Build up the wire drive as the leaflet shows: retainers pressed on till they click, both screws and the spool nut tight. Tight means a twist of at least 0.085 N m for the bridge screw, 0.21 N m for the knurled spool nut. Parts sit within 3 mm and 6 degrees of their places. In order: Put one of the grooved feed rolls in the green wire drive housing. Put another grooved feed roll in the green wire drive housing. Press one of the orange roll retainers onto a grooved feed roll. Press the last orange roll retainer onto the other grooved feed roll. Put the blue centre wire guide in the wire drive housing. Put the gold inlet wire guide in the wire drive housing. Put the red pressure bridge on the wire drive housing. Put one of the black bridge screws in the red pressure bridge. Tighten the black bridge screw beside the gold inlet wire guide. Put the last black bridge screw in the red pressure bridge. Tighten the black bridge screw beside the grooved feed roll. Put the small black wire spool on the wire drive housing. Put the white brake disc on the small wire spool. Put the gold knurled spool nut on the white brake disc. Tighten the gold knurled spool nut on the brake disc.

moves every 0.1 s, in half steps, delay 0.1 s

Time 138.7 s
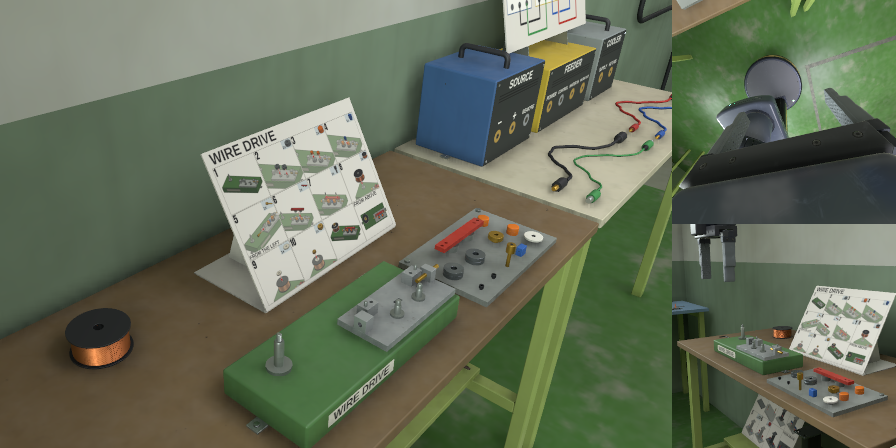C530 R671593499500600500566500575110e678532415

hold
B502503500
B509510500
B518520500
B526529500
B532536500
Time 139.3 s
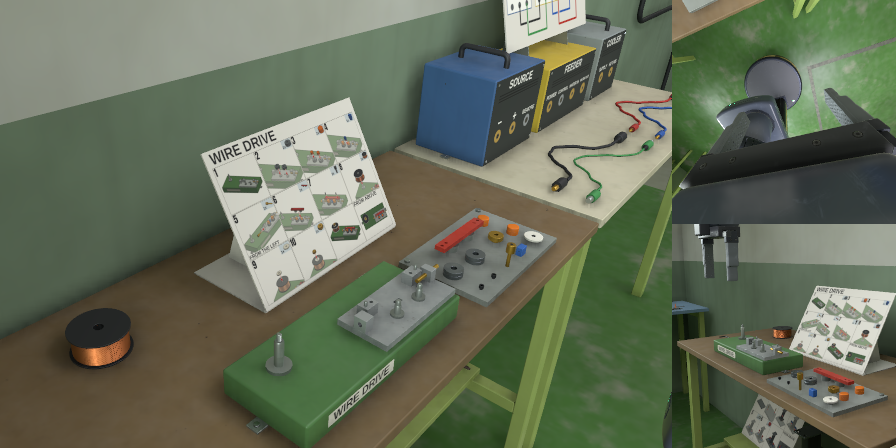C530 R661593497500600500566500575110e668532413

B537541499
B540545499
B541547500
B541546500
B537542500
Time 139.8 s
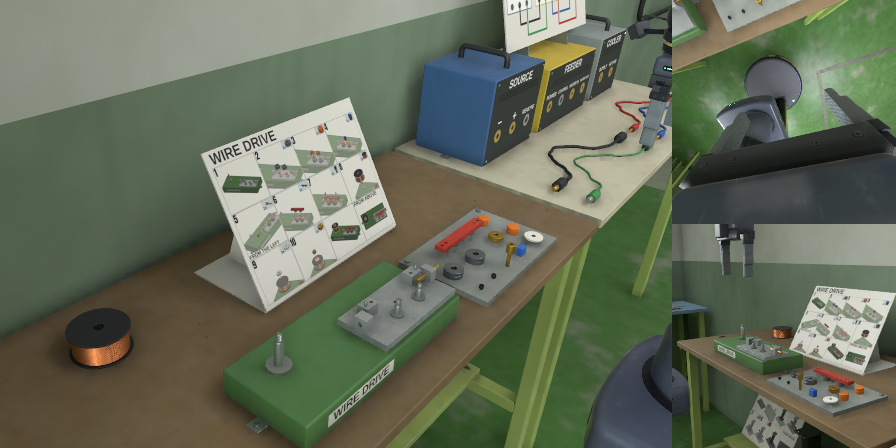C530 R628593493500600500566500575110e636532409

B533537500
B527530500
B519521499
B510512499
hold
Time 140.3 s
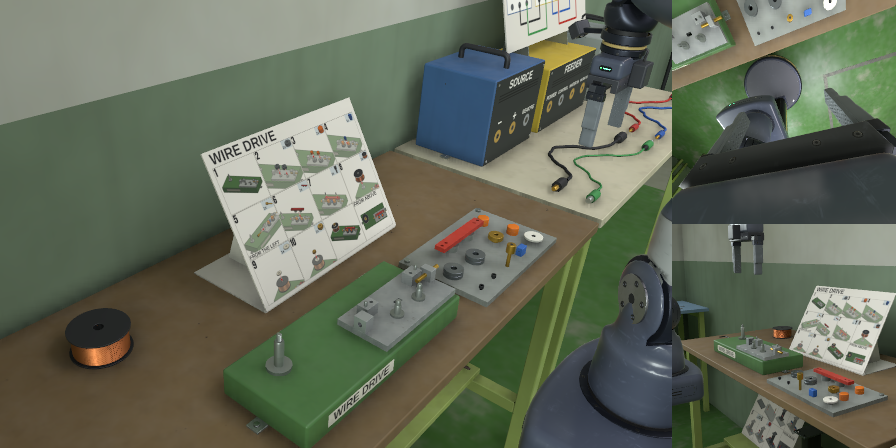C530 R609593491500600500566500575110e617532407

hold
hold
hold
R493516509500510500500
R486534520500522500500
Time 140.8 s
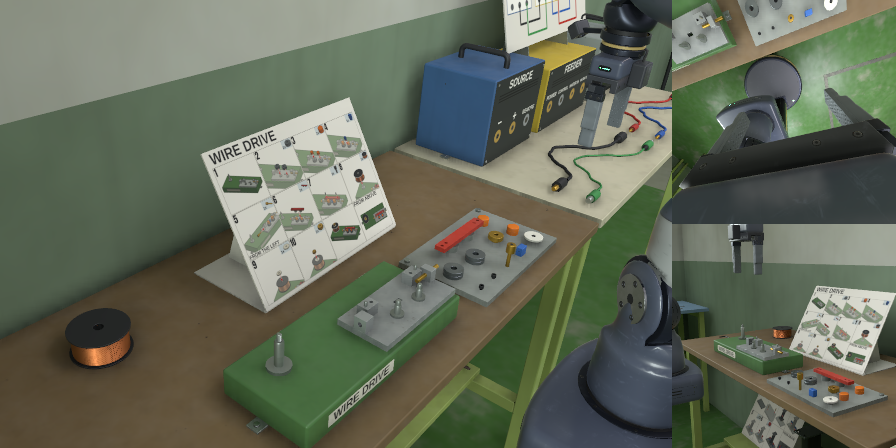C530 R609595492500600500568500573110e617532408

R476550531500534500500
R472560535500542500500
R472564537500544500500
R472566537500544500460
R474564535502542500460
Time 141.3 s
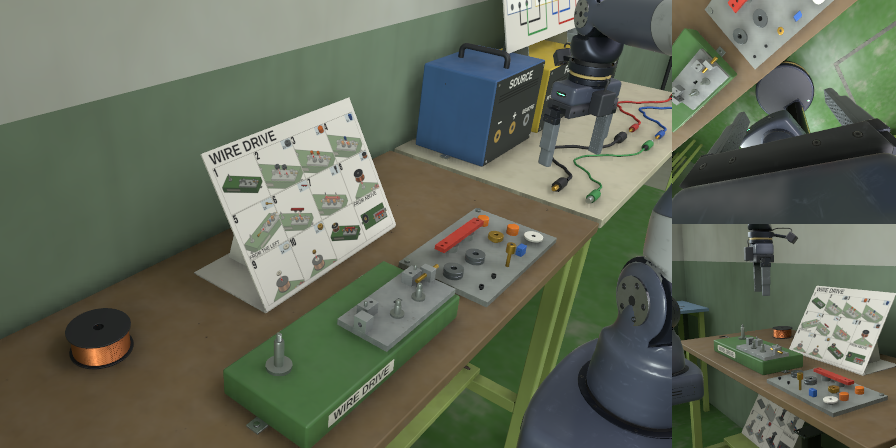C530 R602611501501600499590500543108e616531421

R474566535502544500460
R474566533502544502460
R474566535502542502465
R474564533500542500500
R474568533500544500500
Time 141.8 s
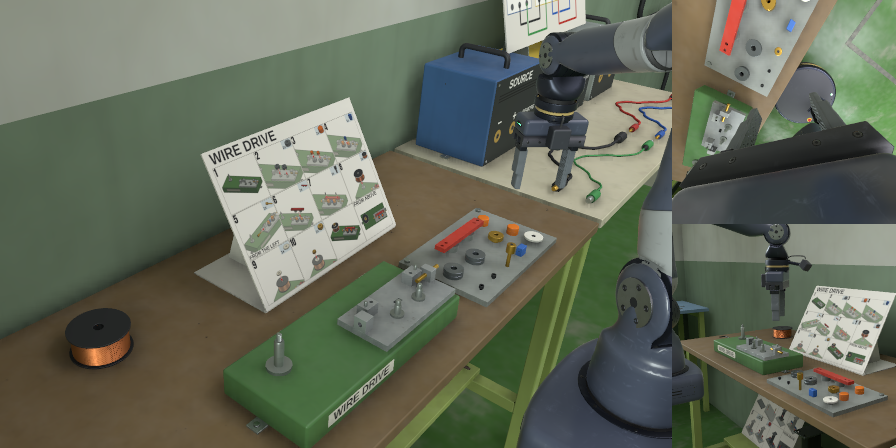C530 R595629510500600500600500503063e612532437

R474570533502544500500
R476570531502544500500
R476570531500544500500
R476568531502544502500
R476568530502544502500
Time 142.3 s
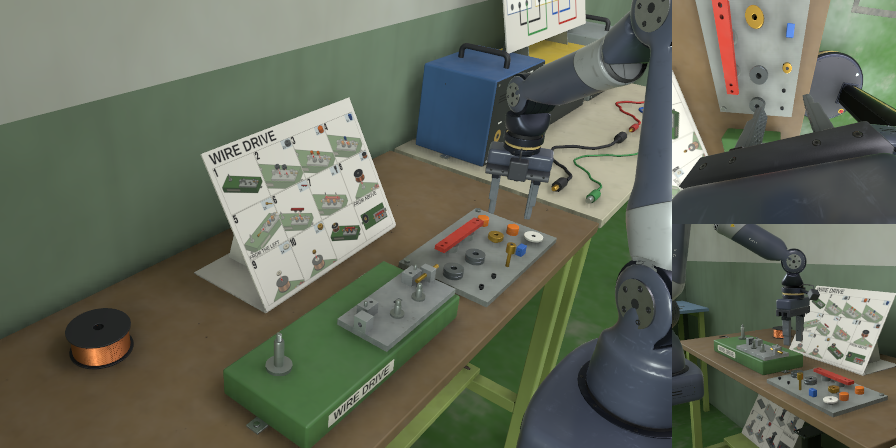C530 R588648519500600500593500462055e606538455

R479568528500542500500
R476572531500538500500
R476572531502530500500
R481558522502518500500
R488540513
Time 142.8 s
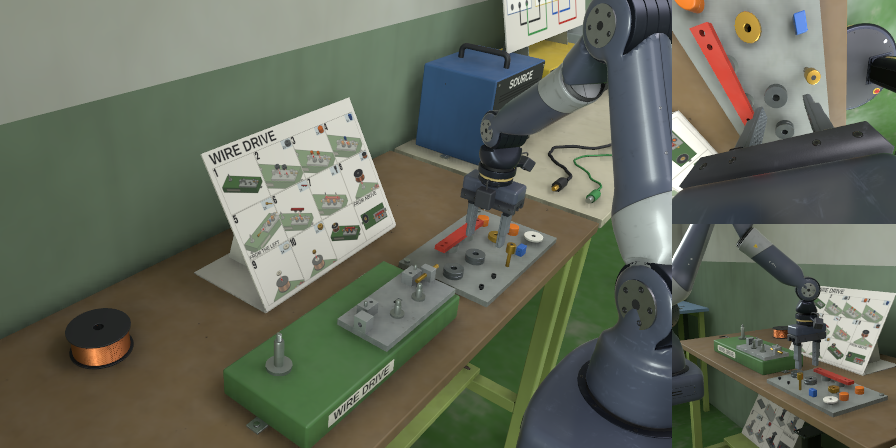C530 R581667527501600500576499436055e599547471

R495520506
hold
hold
hold
R500498500
R498506502
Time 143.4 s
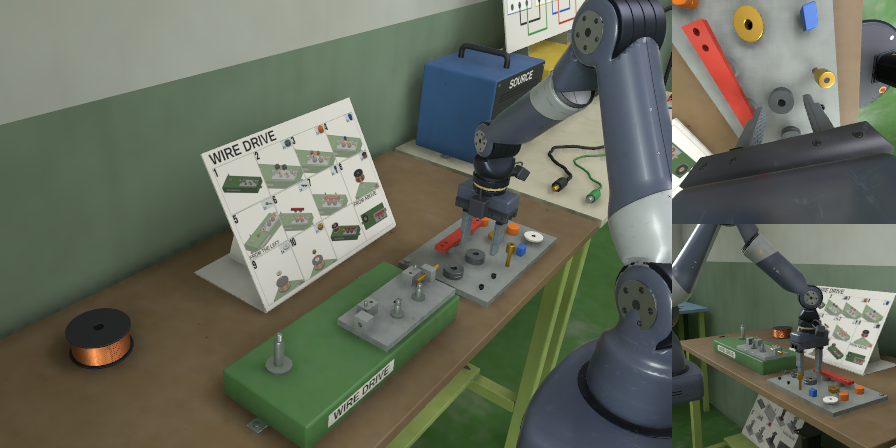C530 R581670527500600500576500435055e599549473

R496522504
R496532502
R498532500
R500522500
hold
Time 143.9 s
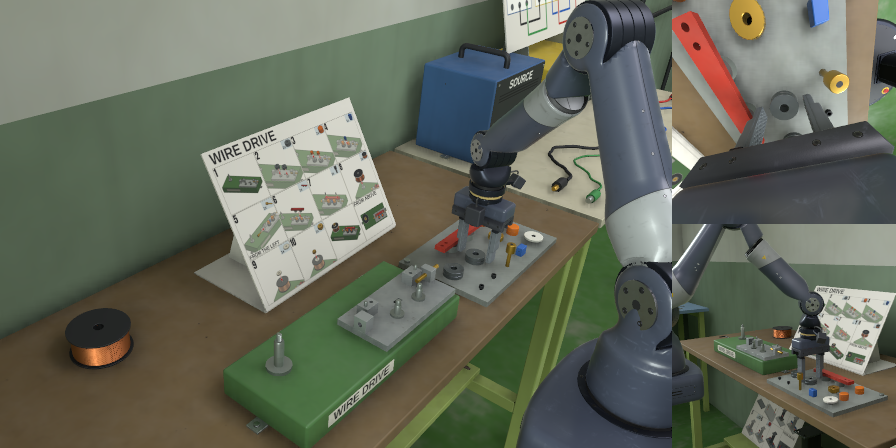C530 R580676528500600500576500435055e597552478

R502500498
R502498498500500502460
R500500498500500502460
R500500500500500500460
R500498498500500500460
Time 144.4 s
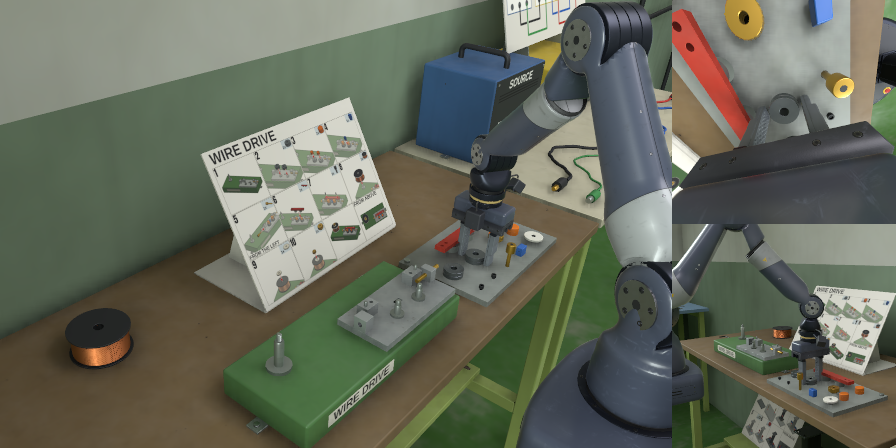C530 R580677528499600500576500435040e597553478

R500498500500500500490
R502498500500500500490
R502498498500500500490
hold
hold
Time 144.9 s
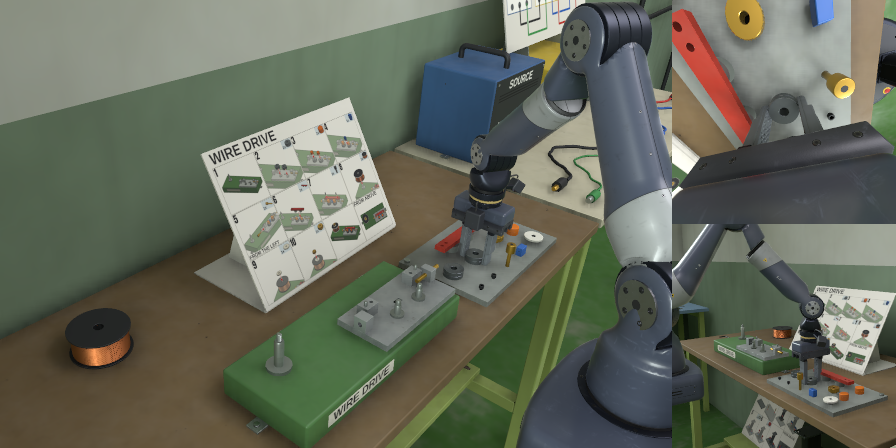C530 R580677528500600500576500435039e597552478

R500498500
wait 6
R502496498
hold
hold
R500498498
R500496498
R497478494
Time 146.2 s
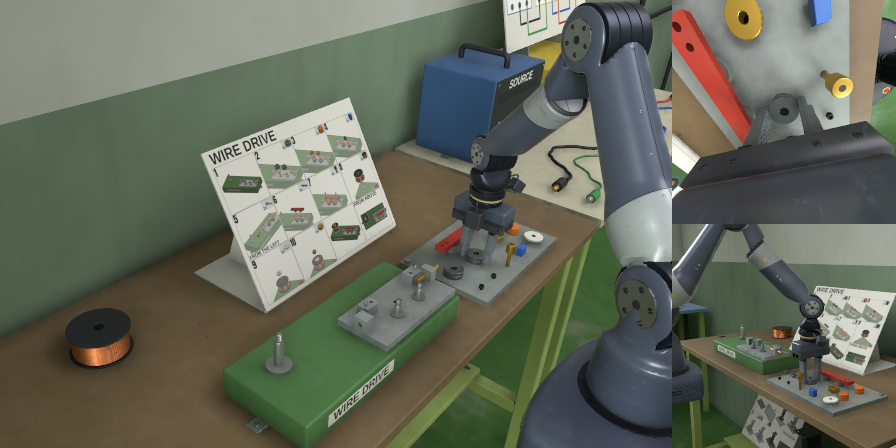C530 R580677528500600500576500435039e597552477

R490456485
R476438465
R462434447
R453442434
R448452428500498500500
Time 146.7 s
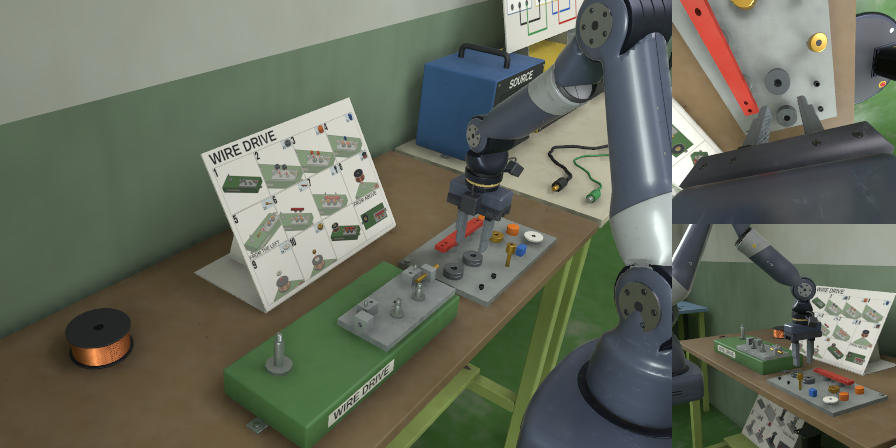C530 R572662517500600500576500435033e597543463

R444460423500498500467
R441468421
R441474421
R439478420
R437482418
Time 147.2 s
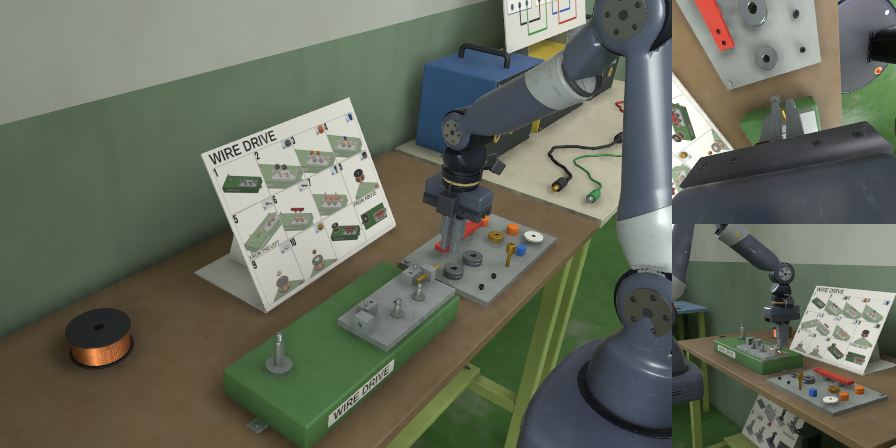C530 R556653496500600501577500436000e595537447

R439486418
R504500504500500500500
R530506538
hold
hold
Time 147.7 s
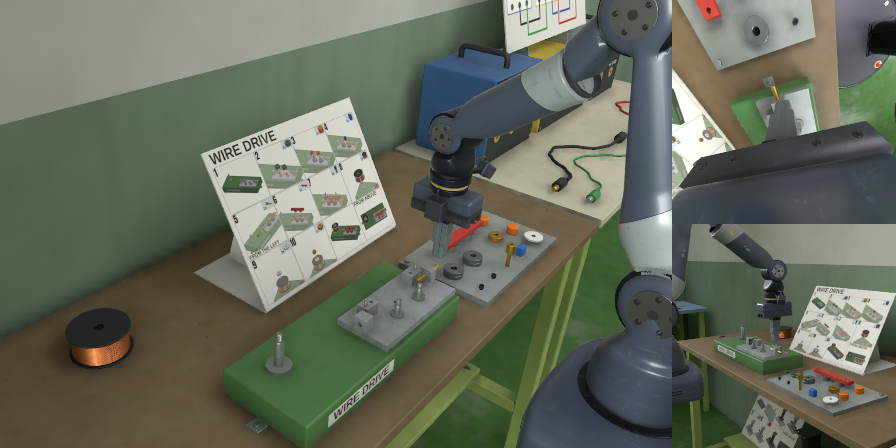C530 R553653492500600501577500436000e594536445

hold
R511490513500508500500
R523484529500516500540
R535488546500524500540
R544496557500530500540
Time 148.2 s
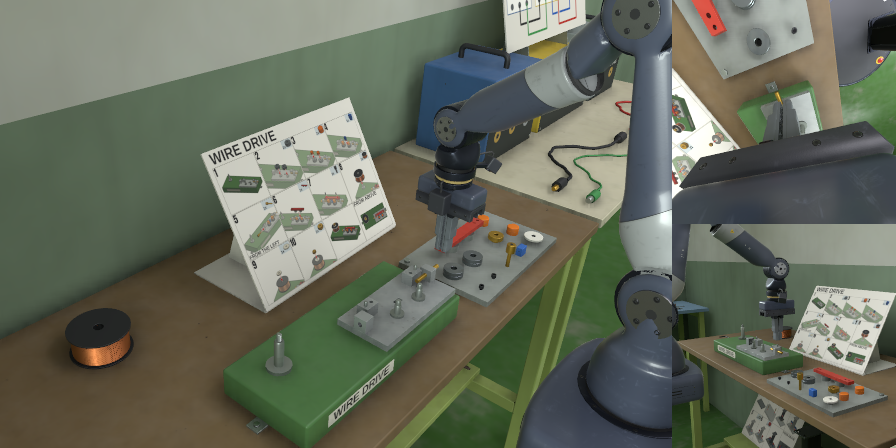C530 R557650497500600501570500428011e596536447

R547506562500532500540
R545514560500532500534
R545524560500532500500
R544530557500532500500
R542536555502532500500
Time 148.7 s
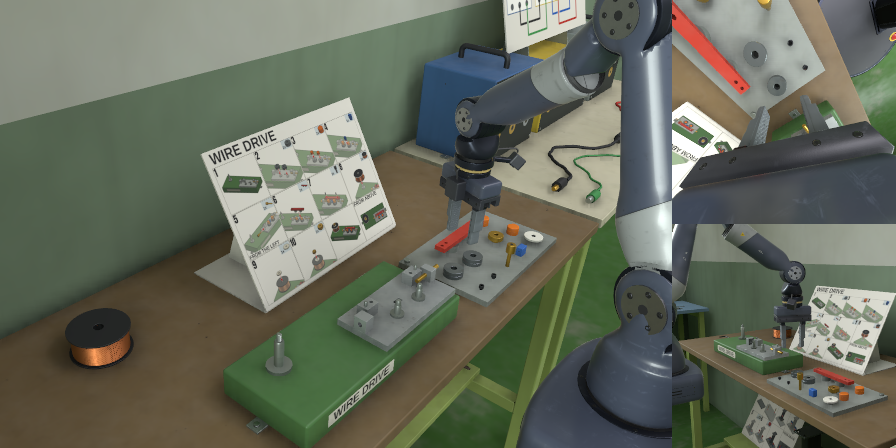C530 R569655514500600500545500411054e597540458

R540540553502532500500
R537546549500530500500
R532550540500526500500
R521542529502516500500
R512532516
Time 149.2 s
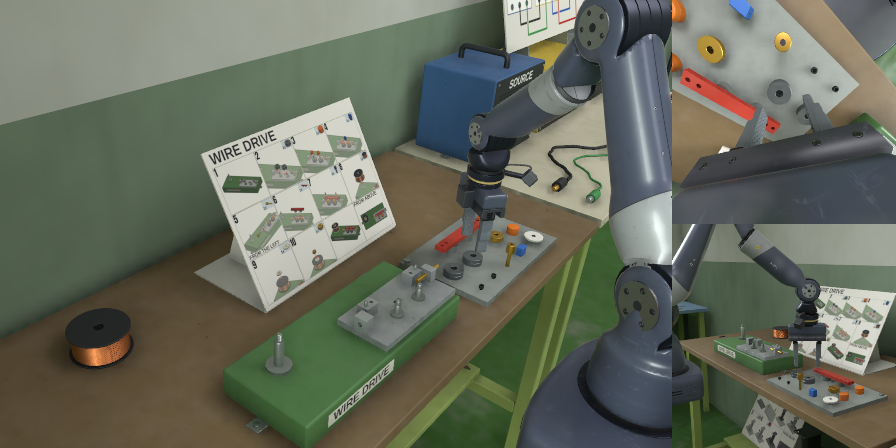C530 R577667526500600500522500402054e598547471

R505518507
hold
hold
hold
R502514496
R502530496
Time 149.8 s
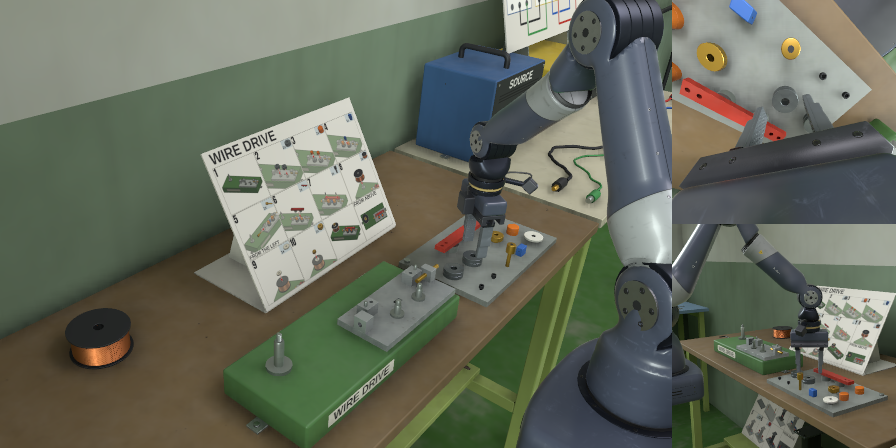C530 R578670527500600500521501402054e597549473

R502534496
R500528498
R500516498
hold
hold
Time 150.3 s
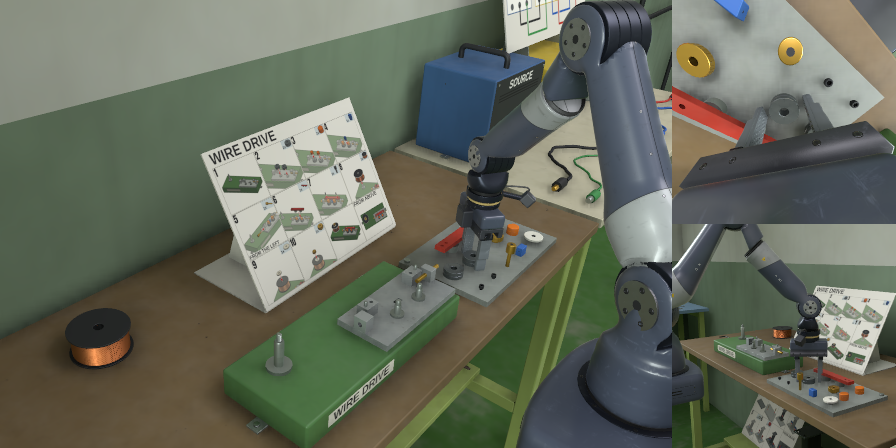C530 R578677526500600500521500402054e596552477

R502498498500500500460
R502498500500500500460
R500498500500500500460
R500500498500500500460
R500500498500500500490
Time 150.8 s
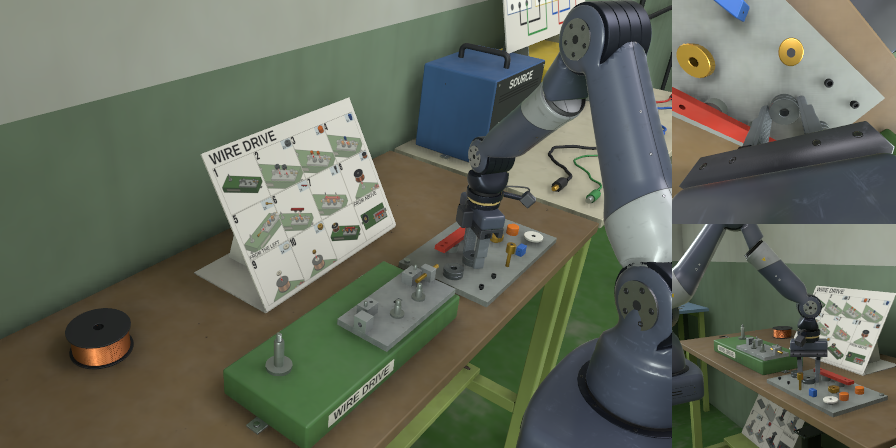C530 R578677526500600500521500402039e596552477

R500500498500500500490
R500500498500500500490
hold
hold
hold
R502500500
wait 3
R497478494
R491456487500498500500
R479440469500490500500
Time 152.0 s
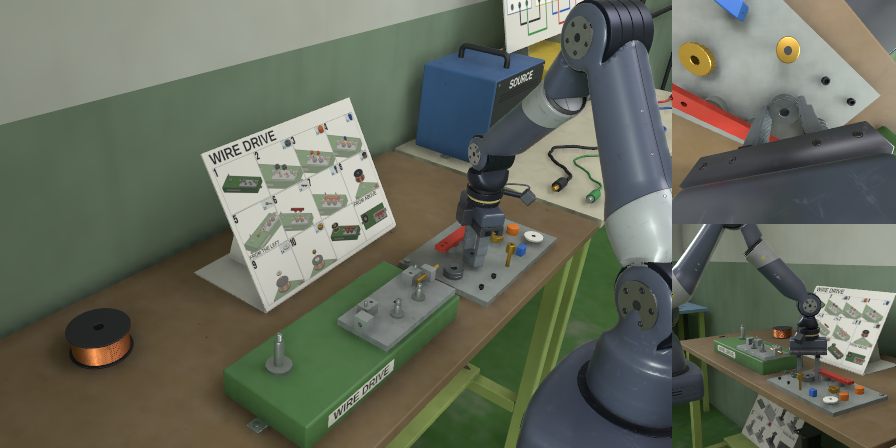C530 R577673525500600500522500402039e597549473

R465436452500482500500
R455438438500476500500
R450448430498474500500
R444456425498474500500
R442464425500474502500
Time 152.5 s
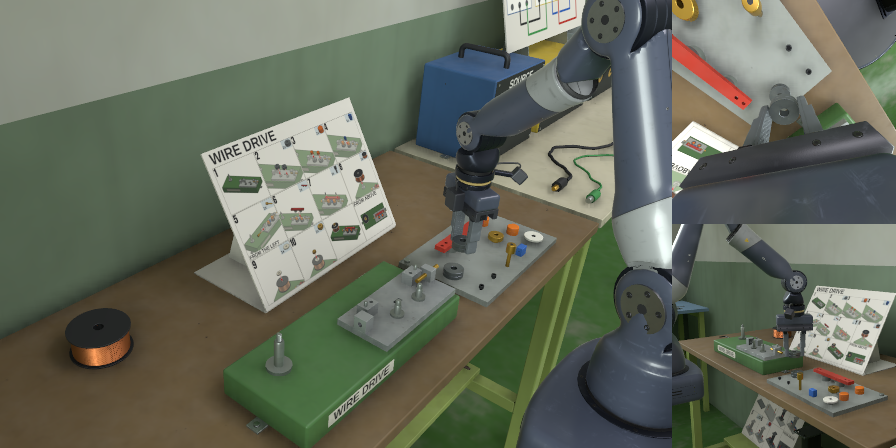C530 R565658508500600500542500409039e596540456

R443470421500472502500
R441476419498472500500
R439482418498474500500
R439488418500474502500
R439492418500474502500
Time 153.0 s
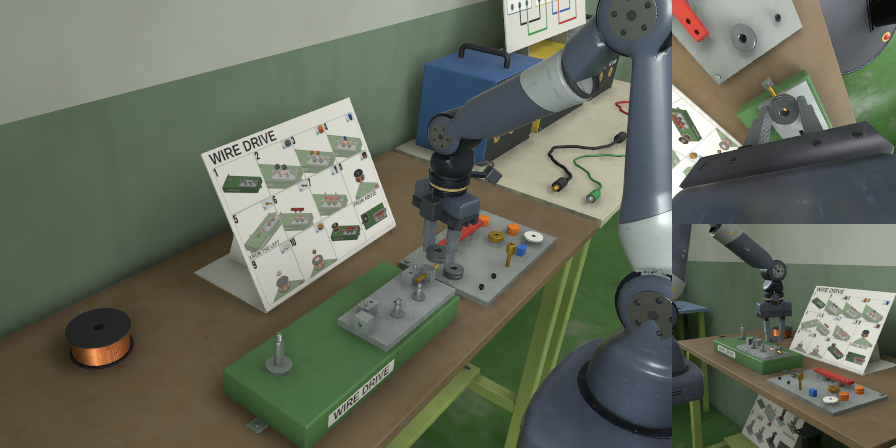C530 R549652487500600501564500423039e594536443

R439496416498474502500
R441502421498478500500
R446508429498482500500
R460514445
R478514467500498502500
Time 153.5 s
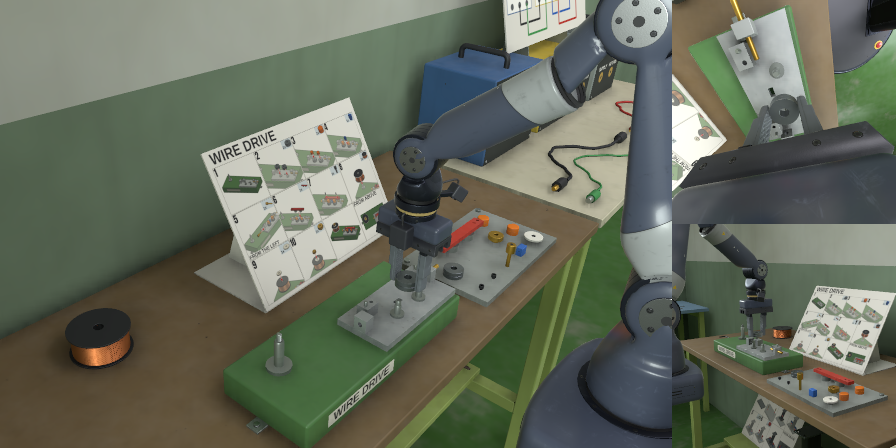C530 R535654467501600500576500436039e588536437

R490510485
hold
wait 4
R502498502
hold
hold
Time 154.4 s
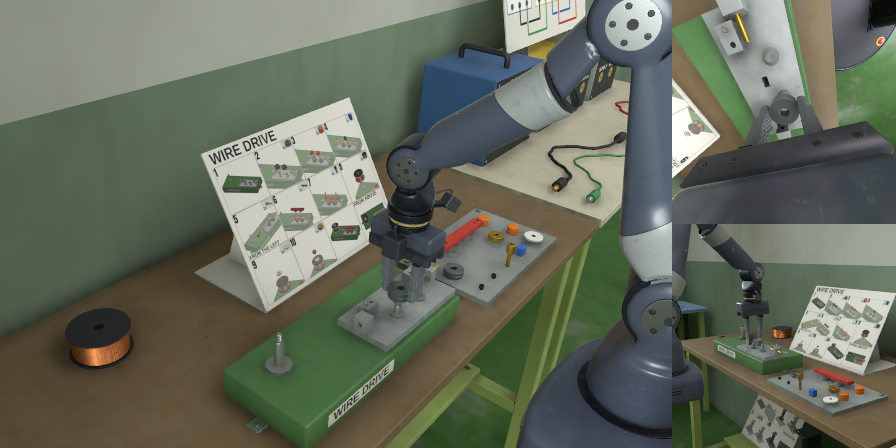C530 R533655465500600500576500435039e587537437

hold
R502502500
R500506500
R500508500
R500510500
R502510500
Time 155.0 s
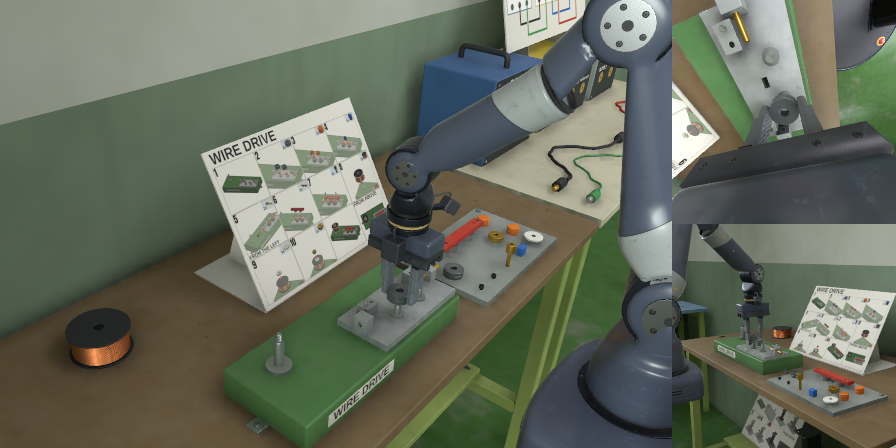C530 R533657465500600500576500435039e585537438

R502510500
R502508500
R502504500
R502502500
R502504500
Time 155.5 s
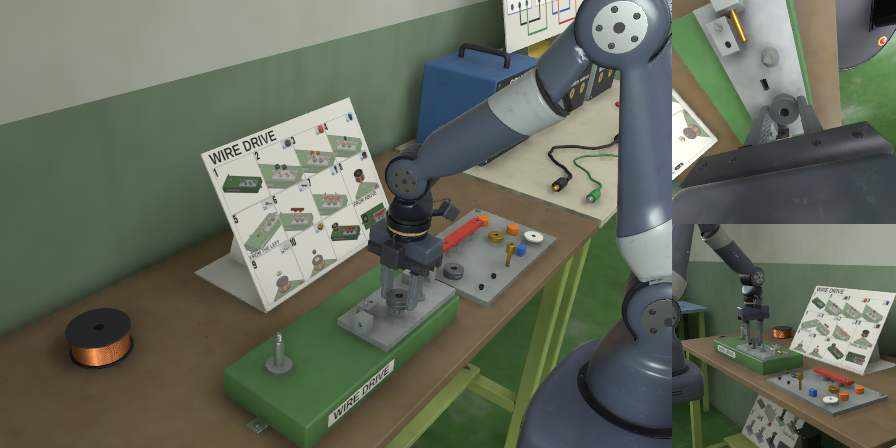C530 R533659465500600500576500435039e584538438

R502504500
R502504500
R500504500
R500508500
R500508502
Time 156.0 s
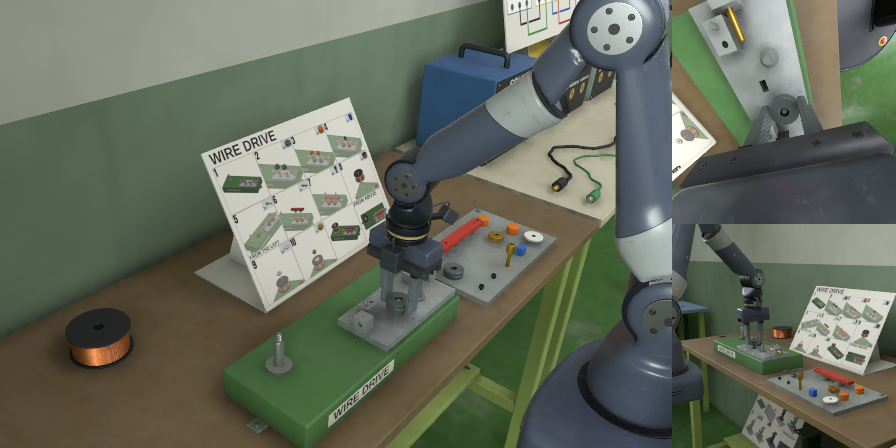C530 R533661465500600500576500435039e583539439

R502508502
R502508502
R502510500
R500508500
hold
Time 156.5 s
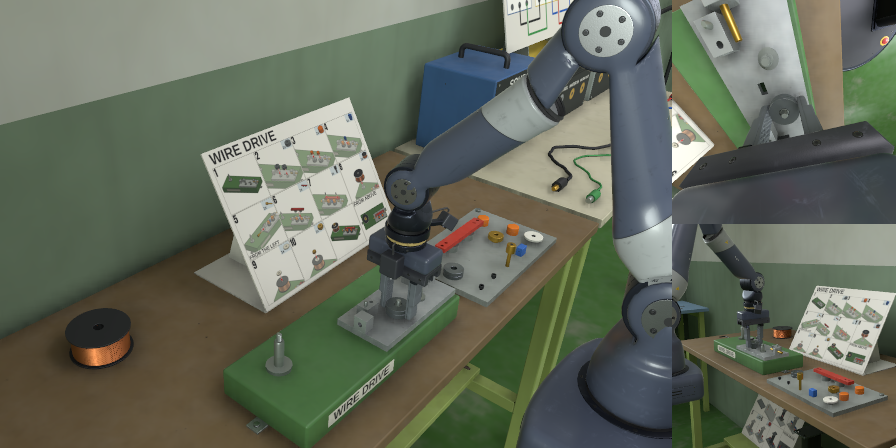C530 R533664465500600500576500435039e581540440

hold
R502498500
hold
hold
hold
R502500500500500500515
R502500500500500500510
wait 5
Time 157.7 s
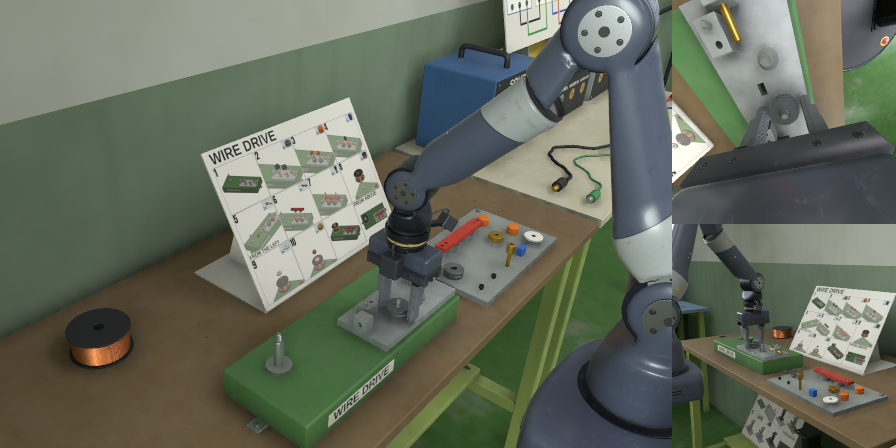C530 R533664465500600500576500435049e581540440

hold
R500494500
R500484500
R507472511
R522464533
R540462555500500500505
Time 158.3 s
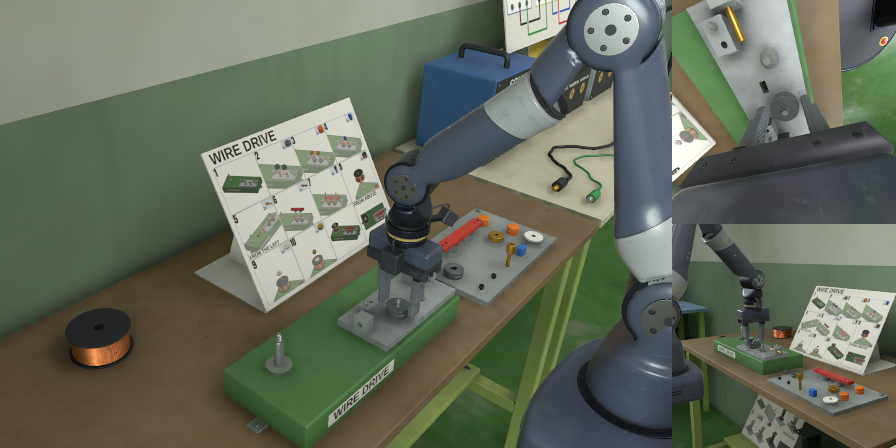C530 R534660467500600500576500435049e585538439

R550470570
R557480579
R559492581
R559500583
R557506583
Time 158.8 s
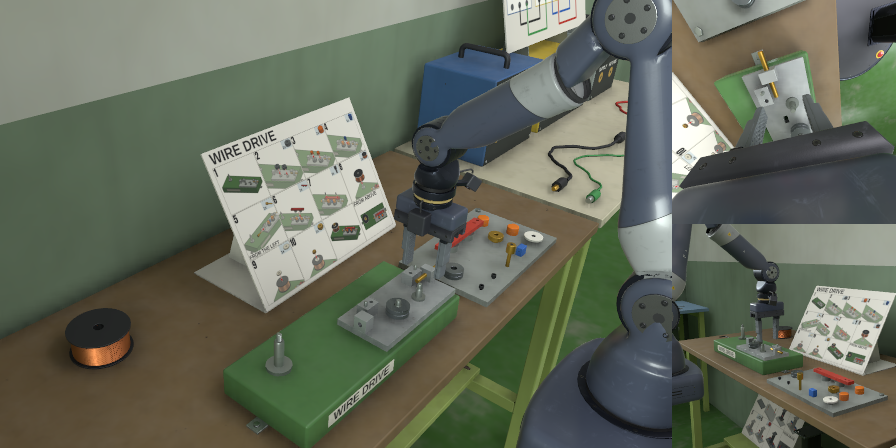C530 R548654487499600500576500435054e592537445

R555516581
R555526579
R554538575
R549550566
R536554552
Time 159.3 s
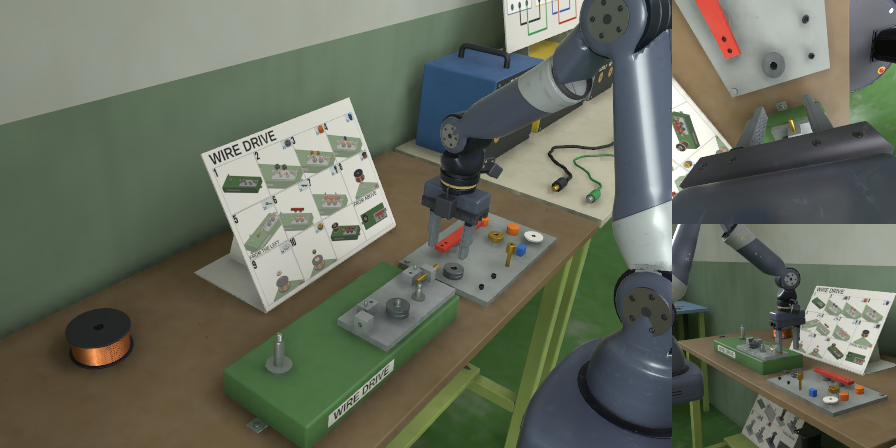C530 R562661508499600500576500435054e593542460

R524548533
R512532516
R504514504
hold
hold
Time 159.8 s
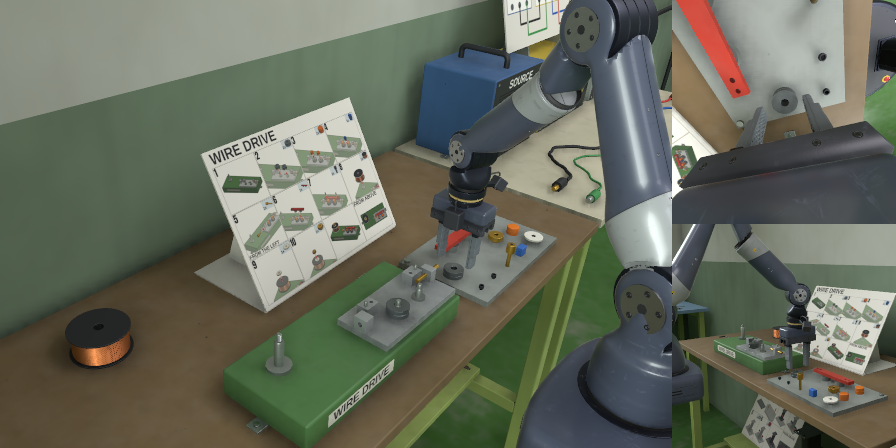C530 R566670515500600500576500436054e592546467

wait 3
R500498498
hold
hold
R500516496
R500530496
R500534498
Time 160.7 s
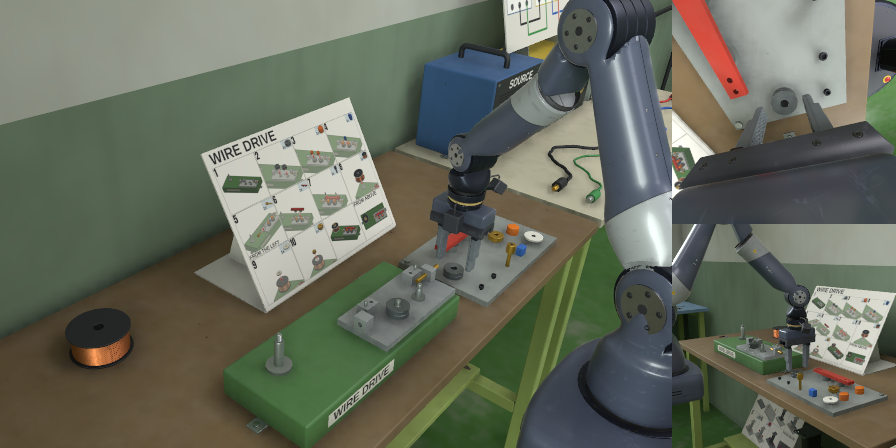C530 R566673514500600500576500435054e591548468

R502528498
R502516498
hold
R500500500
R500500500500500500460
R500500500500498500460
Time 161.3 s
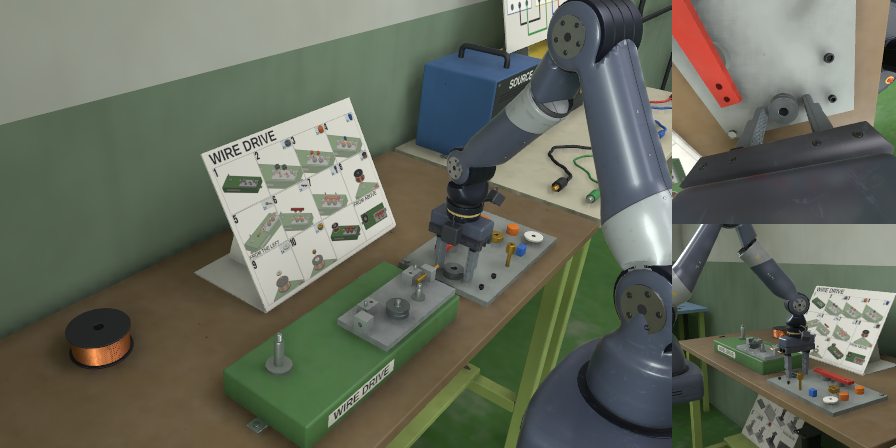C530 R566677514500600500576500435054e590550471

R502498498500498500460
R502498498500500500460
R500498500500502500490
R500498500500500500490
R502498500500500500490
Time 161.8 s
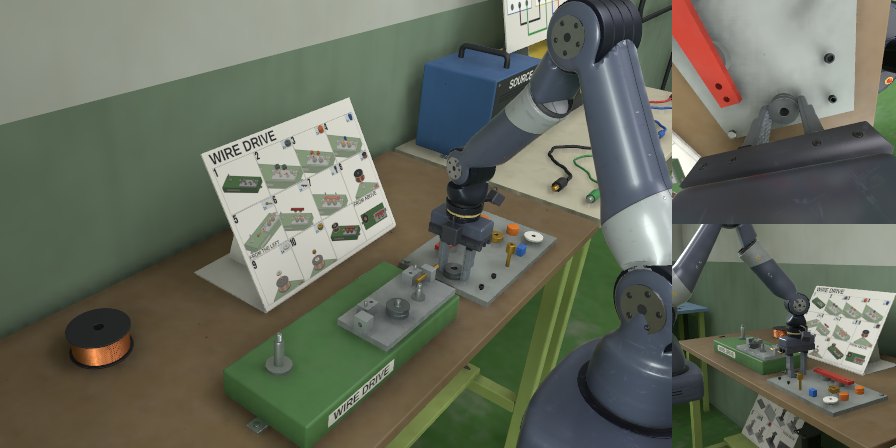C530 R566677514500600500577500436040e589550471

hold
hold
R500498498
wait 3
R498474496
R495448489
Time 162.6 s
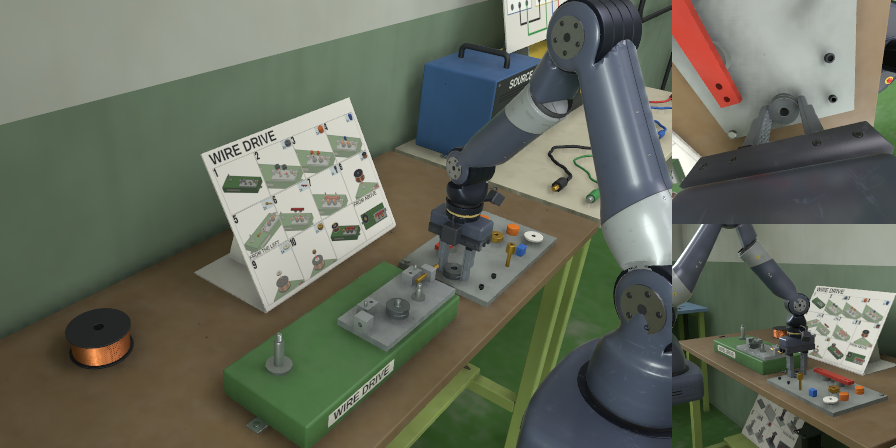C530 R566677514500600500577500436040e590549469

R485428472
R473420453
R461426437
R454438426
R451452418
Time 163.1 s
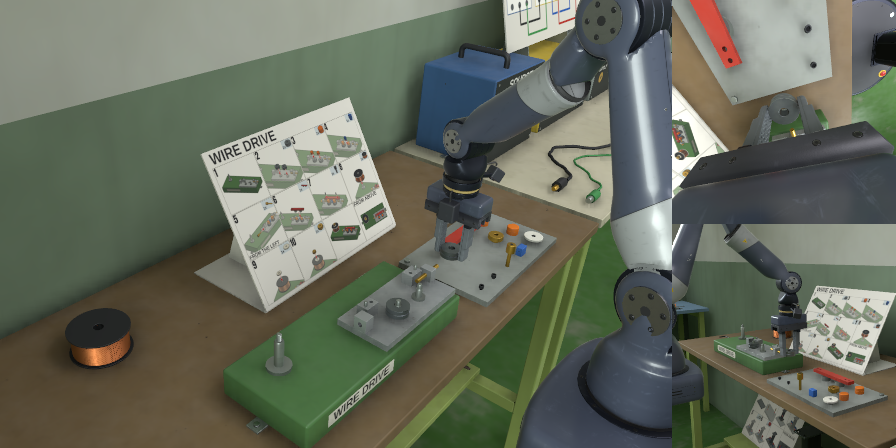C530 R559658503500600500577500436040e594539452

R446464413
R446484413
R447500417
R463512439
R476520461
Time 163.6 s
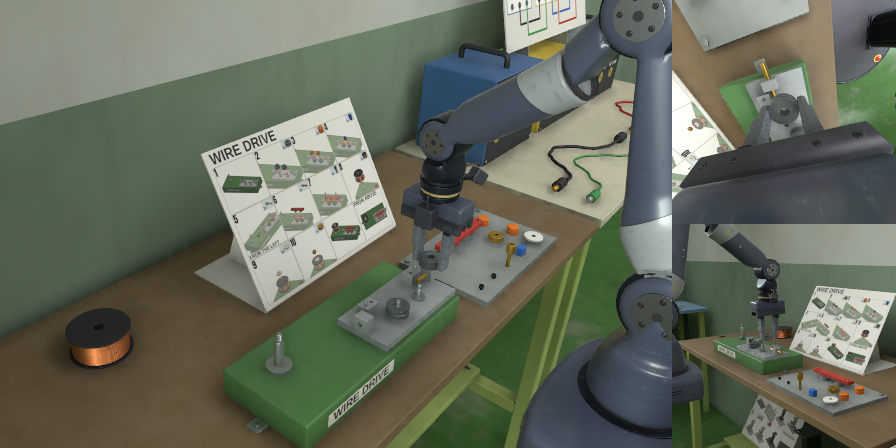C530 R545653480500600501577500436040e592536441

R490516483
hold
hold
hold
hold
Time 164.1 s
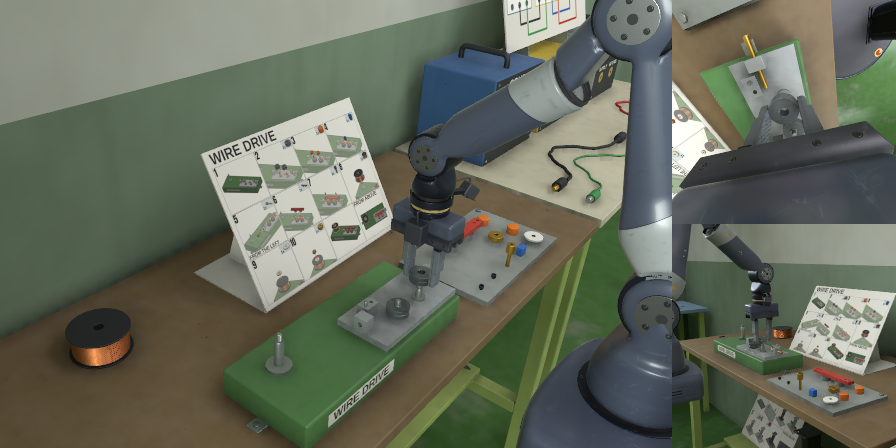C530 R543655477500600500577500436040e591536441

hold
hold
R502498502
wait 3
R502502498
R502506498
R500508498
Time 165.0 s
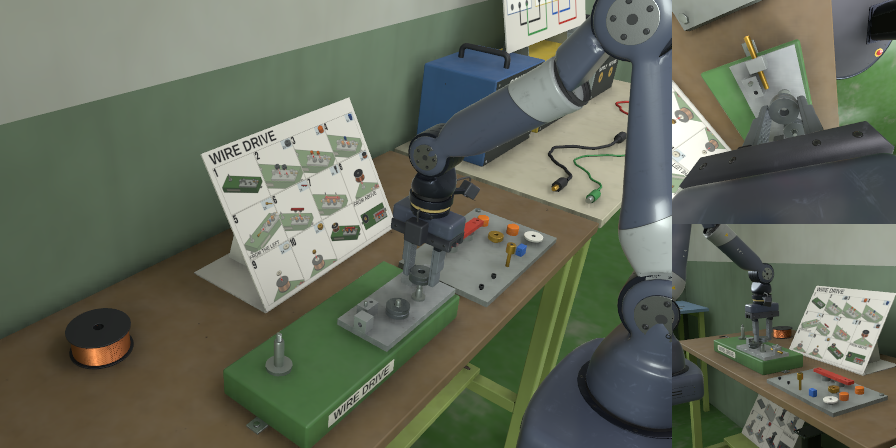C530 R543656477500600500577500436040e590537441

R500508500
R502510500
R502510500
R502508500
R502504500
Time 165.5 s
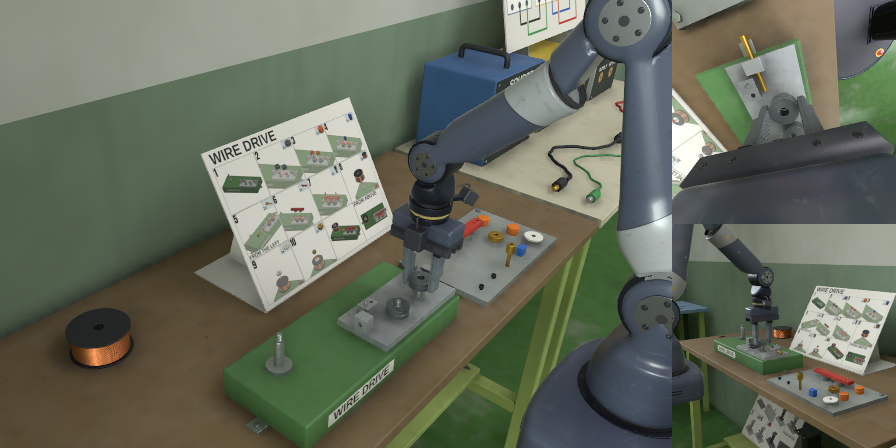C530 R543659477500600500577500436040e588537443

R502504500
R500504500
hold
R502502500
R502506500
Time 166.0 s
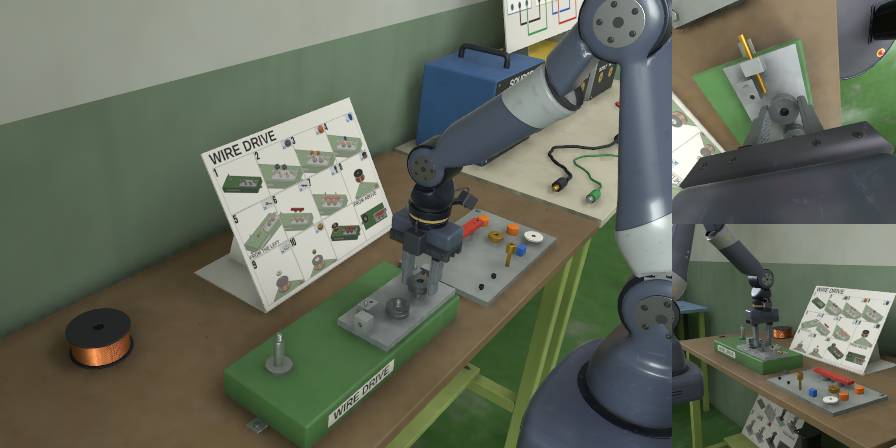C530 R543660477500600500577500436040e588538443

R502508500
R500510500
R502510500
R502508500
R502508500
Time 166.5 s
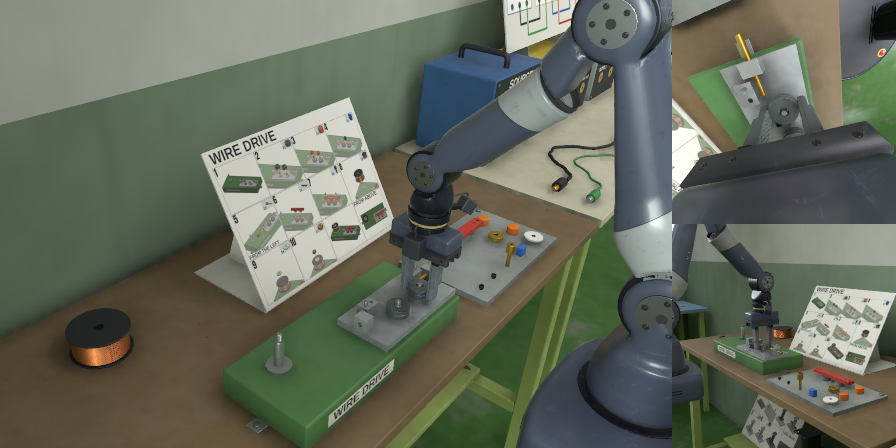C530 R543663477500600500577500436040e586539444

R500506500
R500502500
hold
hold
R502502500500500500514
R502502500500500500510
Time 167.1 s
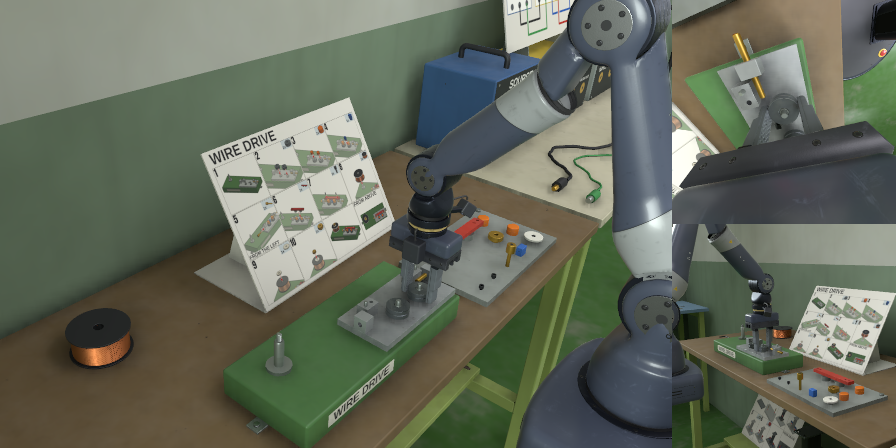C530 R543664477500600500577500436040e585539445

hold
hold
R500490500
R500476500
R502464500
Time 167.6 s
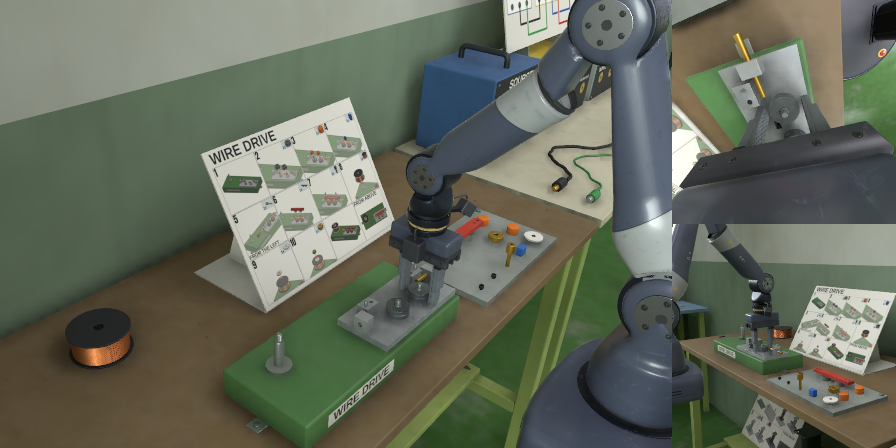C530 R543662477500600500577500436050e586538444

R502454500
R512456517
R529468548
R542480571500500500491
R551488584
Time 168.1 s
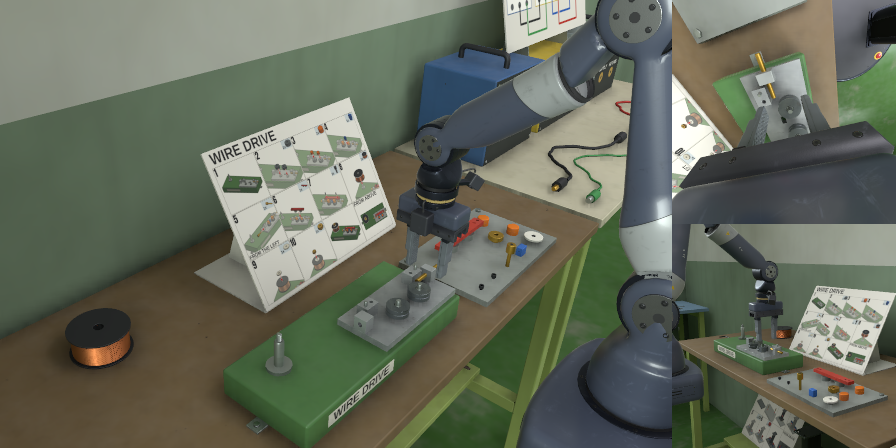C530 R548652486500600500577500436049e593536443

R552494589
R552496593
R552500591
R552504593
R552508595
